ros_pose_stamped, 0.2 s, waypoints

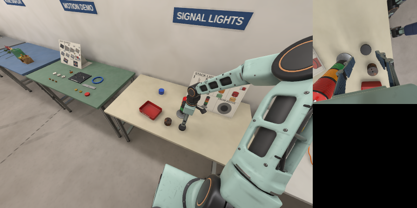R 449 127 120, 0 0 -100, -100 4 0, 78. Base. Camera -8 164 762, 61 25 -76, 38 -93 0
pose: {position: {x: 0.4495, y: 0.1271, z: 0.1196}, orientation: {x: 0.691, y: -0.722, z: 0.001, w: 0.000}}
gripper: {position: 0.0778}
base: {forward: 0.0000, left: 0.0000, turn_left: 0.000}

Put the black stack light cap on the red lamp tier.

pose: {position: {x: 0.4446, y: 0.1264, z: 0.0879}, orientation: {x: 0.744, y: -0.668, z: 0.001, w: 0.000}}
base: {forward: 0.0000, left: -0.0001, turn_left: 0.000}
